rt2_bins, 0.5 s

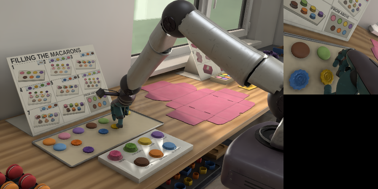R 710 -116 16, 0 0 -100, 84 -54 0, 29, tips 16 16 107, 16 78 108, 7 44 74, -10 40 66, -21 39 59. Camera -111 797 599, 57 -74 -34, -77 -63 7

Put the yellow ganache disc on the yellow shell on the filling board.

0 128 129 119 128 128 128 177 128 128 128 128 128 128 128 128 128 128 128 128 128 128 128
